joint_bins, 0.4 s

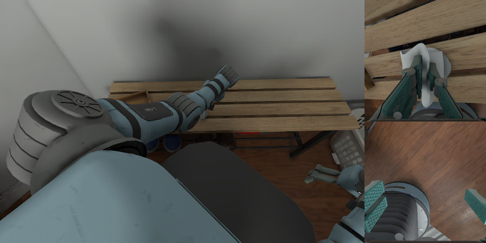R joints 32 0 84 0 -115 0, 455 -211 599, 0 0 -100, 0 -100 0, 120. L joints 42 4 42 -18 -85 31, 490 323 520, -4 35 -94, 51 -80 -32, 8. Torso joints 122. Camera 83 47 1188, 36 35 -86, 69 -72 -1

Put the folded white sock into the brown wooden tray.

128 128 128 128 128 128 255 129 128 126 128 129 128 9 128
